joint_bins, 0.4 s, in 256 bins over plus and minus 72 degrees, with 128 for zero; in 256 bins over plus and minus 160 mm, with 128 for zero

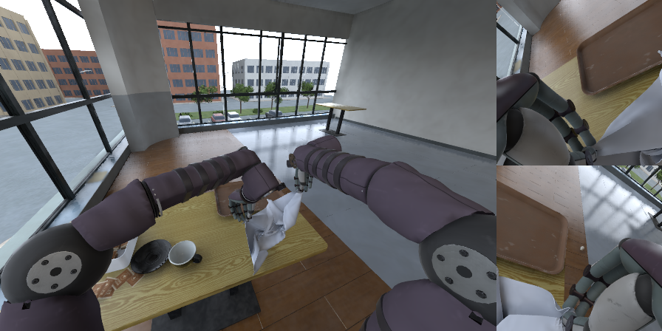R joints 56 -9 46 107 -27 41 22, 517 -422 269, 0 0 -100, 93 -38 0, 0, tips 15 34 140, 21 46 141, 4 43 141, -13 42 136, -28 45 121. L joints -28 40 35 77 112 -80 -101, 495 -181 219, 0 0 -100, -99 -16 0, 0, tips 15 -33 140, 21 -45 141, 3 -42 141, -13 -42 136, -27 -45 121. Torso joints 354. Camera 58 -32 677, 83 -30 -46, -34 -94 0

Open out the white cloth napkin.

123 116 116 120 142 142 114 0 128 128 128 128 128 128 128 128 128 128 128 128 128 128 128 130 115 136 125 136 121 111 0 128 128 128 128 128 128 128 128 128 128 128 128 128 128 128 128
